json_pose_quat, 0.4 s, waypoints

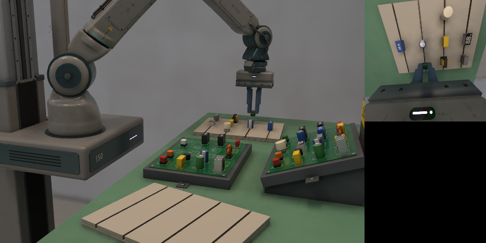R 502 320 60, -1 0 -100, -100 -2 1, 12. Camera 699 -937 327, -32 92 -24, 94 33 1
{"arm": {"position": [0.502, 0.320, 0.060], "rotation": [0.002, 0.713, -0.701, -0.003], "gripper": 0.012}}

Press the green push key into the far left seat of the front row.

{"arm": {"position": [0.471, 0.242, 0.100], "rotation": [0.003, 0.713, -0.701, -0.003], "gripper": 0.000}}
